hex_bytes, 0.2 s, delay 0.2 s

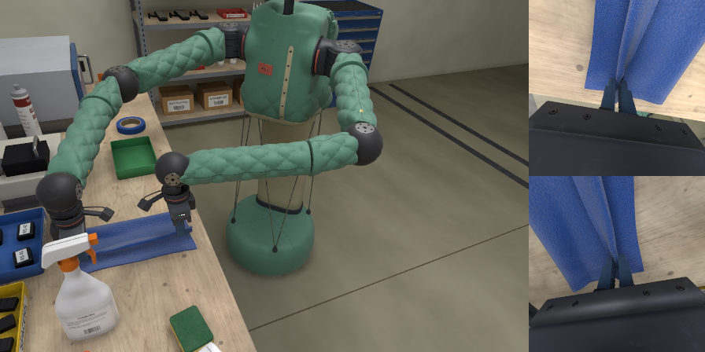R -416 731 606, 0 100 1, 39 0 -92, 8. L -189 730 706, 1 100 0, -39 0 92, 8. Camera 913, 4 60 80, 100 -6 0

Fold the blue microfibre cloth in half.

7FF83F7FF800800800F3F7FD7C57FE800800800F47
